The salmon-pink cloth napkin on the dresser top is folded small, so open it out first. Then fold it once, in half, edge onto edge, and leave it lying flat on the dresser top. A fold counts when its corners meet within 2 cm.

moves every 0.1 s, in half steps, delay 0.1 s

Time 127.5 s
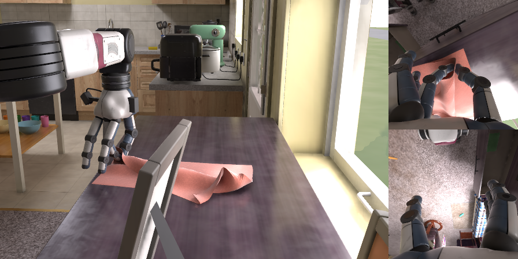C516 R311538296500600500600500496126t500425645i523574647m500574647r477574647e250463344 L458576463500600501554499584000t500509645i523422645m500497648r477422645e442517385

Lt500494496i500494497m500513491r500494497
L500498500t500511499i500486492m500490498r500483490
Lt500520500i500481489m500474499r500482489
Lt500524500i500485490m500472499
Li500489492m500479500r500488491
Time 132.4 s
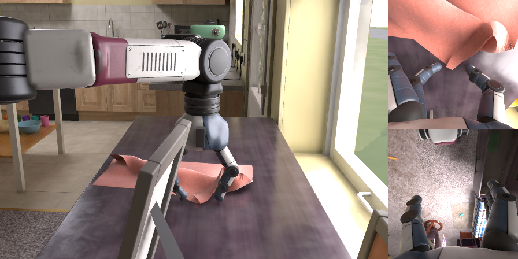C516 R311538296500600500600500496126t500425645i523574647m500574647r477574647e250463344 L501578418500600500600500496047t500533645i523397629m500469646r477398629e439515369

hold
hold
L504502499500498500500
L507502496
L510502497
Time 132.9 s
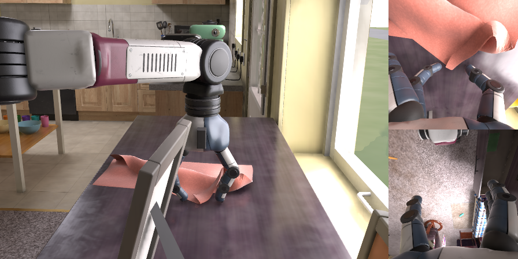C516 R311538296500600500600500496126t500425645i523574647m500574647r477574647e250463344 L502578418500600500600500497047t500533645i523397629m500469646r477398629e439515369

L509500498
L507498499
L507496499
L508494501
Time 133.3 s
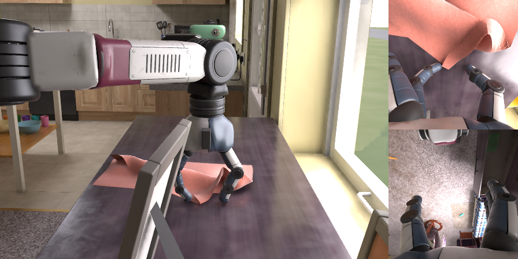C516 R311538296500600500600500496126t500425645i523574647m500574647r477574647e250463344 L504578418500600500600500497047t500533645i523397629m500469646r477398629e439516371

L510492502
L511494501
L513498500
L513502500
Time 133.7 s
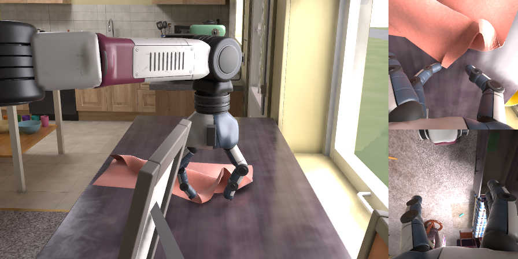C516 R311538296500600500600500496126t500425645i523574647m500574647r477574647e250463344 L506577418500600500600500497047t500533645i523397629m500469646r477398629e440516373

L511504501
L510504502
L507504502
hold
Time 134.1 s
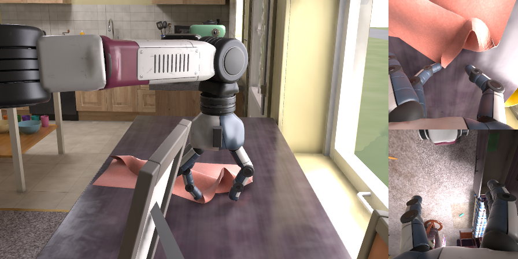C516 R311538296500600500600500496126t500425645i523574647m500574647r477574647e250463344 L508578418500600500600500497047t500533645i523397629m500469646r477398629e441517375

hold
hold
hold
hold
hold
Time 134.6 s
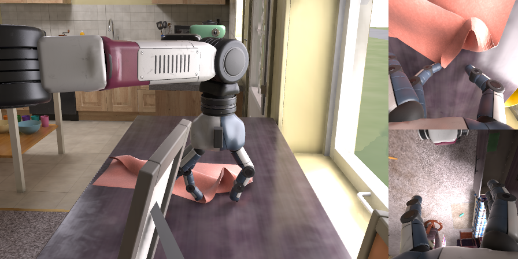C516 R311538296500600500600500496126t500425645i523574647m500574647r477574647e250463344 L508578418500600500600500497047t500533645i523397629m500469646r477398629e441518376

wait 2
L497500500t500496500m500505500
L494500500
L494502500t500496500m500505500
L494502500t500496500m500505500
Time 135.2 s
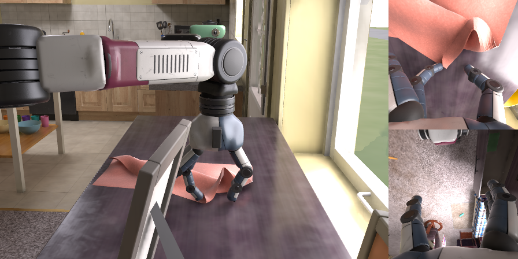C516 R311538296500600500600500496126t500425645i523574647m500574647r477574647e250463344 L508578418500600500600500497040t500530645i523397629m500472646r477398629e441517375

L496500501t500496500m500505500
L496500501t500496500m500505500
L493500501t500496500m500505500
L493500501t500496500m500505500
